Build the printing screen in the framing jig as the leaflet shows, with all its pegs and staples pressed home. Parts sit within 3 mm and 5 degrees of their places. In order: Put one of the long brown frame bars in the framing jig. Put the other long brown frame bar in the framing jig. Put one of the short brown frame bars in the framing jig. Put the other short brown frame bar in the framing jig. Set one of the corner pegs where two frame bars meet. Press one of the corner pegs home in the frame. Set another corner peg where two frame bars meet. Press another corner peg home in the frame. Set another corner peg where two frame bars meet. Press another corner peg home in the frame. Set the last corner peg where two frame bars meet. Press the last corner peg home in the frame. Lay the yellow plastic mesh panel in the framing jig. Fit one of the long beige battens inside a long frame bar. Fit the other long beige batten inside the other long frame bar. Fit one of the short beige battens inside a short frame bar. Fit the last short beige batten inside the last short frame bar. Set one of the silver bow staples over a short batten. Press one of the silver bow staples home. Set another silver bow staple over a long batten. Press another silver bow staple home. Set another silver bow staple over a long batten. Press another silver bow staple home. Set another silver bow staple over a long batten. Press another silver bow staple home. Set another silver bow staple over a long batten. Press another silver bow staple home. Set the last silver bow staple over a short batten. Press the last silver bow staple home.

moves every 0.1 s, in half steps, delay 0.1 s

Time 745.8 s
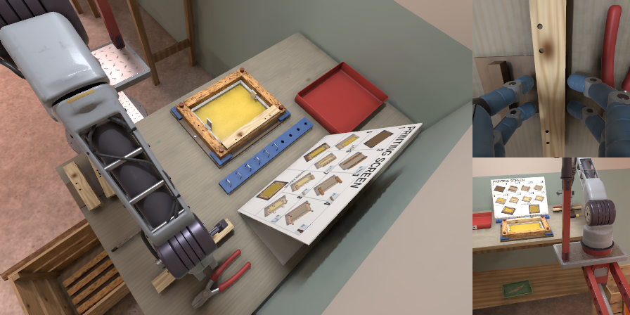C564 R488664260500600500564500423038t518473646i518527646m482527647r482473646e437556325

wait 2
Rt500502500i500497500m500497500r500503500
Rt500504500i500495500m500495500r500504500
hold
Rt500504500m500497500r500503500
Rt500502500i500496499m500496499r500504500
Rt500505499i500491497m500491497r500508498
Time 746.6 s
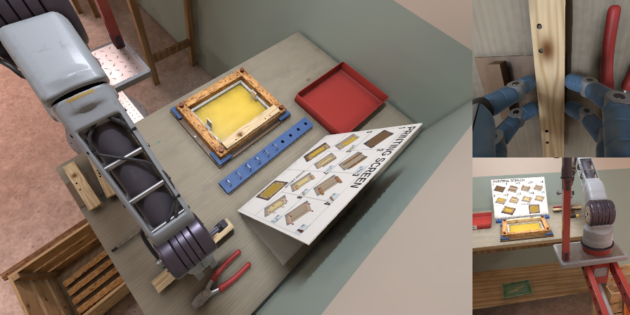C564 R488664260500600500564500423030t518477646i518523647m482523647r482477646e437556325

Rt500507497i500486495m500487495r500512496
Ri500488496m500488496
Rt500507498m500489497
hold
